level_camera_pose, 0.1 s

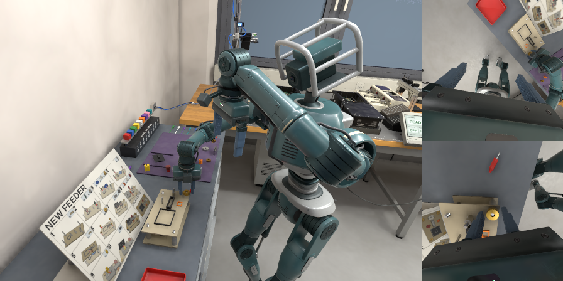R -65 739 887, 0 100 0, 99 0 15, 38. L 61 348 633, 0 100 0, -42 0 91, 110. Base. Camera 824, 3 48 88, 100 -5 0
R484685472500600500599500515038 L515587408500600500458500591110 B500500500

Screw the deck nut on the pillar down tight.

R484685472500600500597500526038
